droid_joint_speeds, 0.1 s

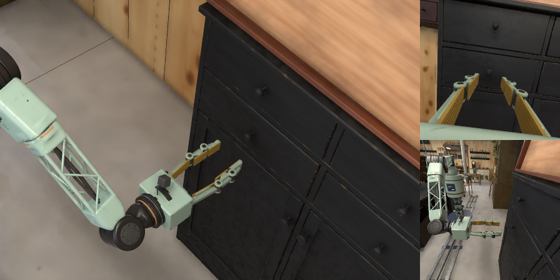R joints -17 89 48 102 78 42, 988 638 62, -1 100 0, 100 1 0, 70. Torso joints 205. Camera 1614 -190 1458, -39 48 -79, 67 73 11

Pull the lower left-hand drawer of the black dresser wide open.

[-0.09, 0.01, -0.07, 0.05, -0.08, 0.05, 0.74, 0.000]
